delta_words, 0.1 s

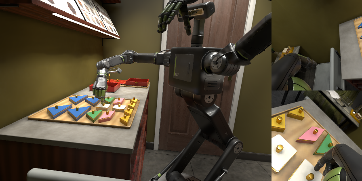R -178 282 962, 0 100 0, 4 0 -100, 16, tips 15 25 124, 15 68 125, 6 43 75, -10 40 66, -21 39 59. L 134 -80 632, 0 100 0, 93 0 38, 96, tips 15 12 123, 21 -106 124, 4 -106 125, -13 -107 122, -28 -104 102. Base. Camera 1196, 1 22 98, 100 -4 0

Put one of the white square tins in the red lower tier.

R down 6 tipaway 0t500500500i500500500m500500500r500500500l501500500 L right 0 tipaway 0 B500500500
